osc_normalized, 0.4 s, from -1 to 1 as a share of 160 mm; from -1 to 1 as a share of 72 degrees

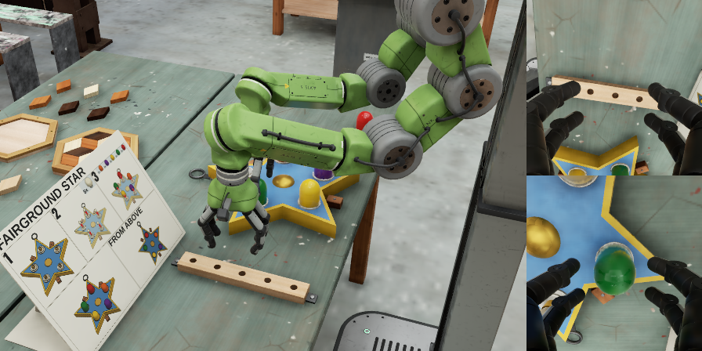R 445 74 105, 0 0 -100, 0 100 0, 69, tips 19 -43 147, 18 42 146, -18 42 146, -18 -42 147. L 381 370 175, 0 0 -100, 99 13 0, 69, tips 19 42 147, 18 -43 147, -18 -42 147, -18 43 146. Base. Camera 30 1187 941, 28 -77 -57, -94 -34 0

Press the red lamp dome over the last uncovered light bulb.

[-0.056, -0.159, 0.231, 0.000, 0.000, 0.000, -0.10, 0.000, 0.000, 0.000, 0.000, 0.000, 0.000, 0.000, 0.000, 0.000, 0.000, 0.000, 0.000, 0.000, 0.000, 0.000, 0.000, 0.000, 0.000, -0.09, 0.000, 0.000, 0.000, 0.000, 0.000, 0.000, 0.000, 0.000, 0.000, 0.000, 0.000, 0.000, 0.000, 0.000, 0.000]
